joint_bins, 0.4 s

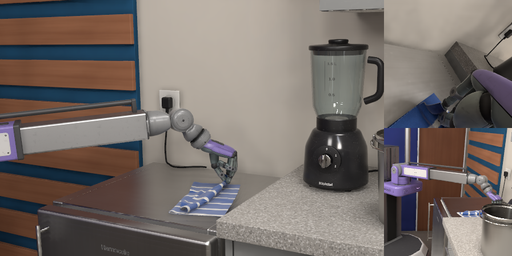R joints 1 93 320 -6 -49 9, 987 -14 883, 13 -2 -99, 98 -14 13, 0, tips 15 42 123, 25 52 120, 2 49 123, -8 28 64, -17 31 56. Torso joints 522. Camera 486 -1565 1332, 24 95 -18, 97 -25 -2

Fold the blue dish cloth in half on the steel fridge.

130 124 128 128 142 128 0 128 128 128 128 128 128 128 128 128 128 128 128 128 128 128 128
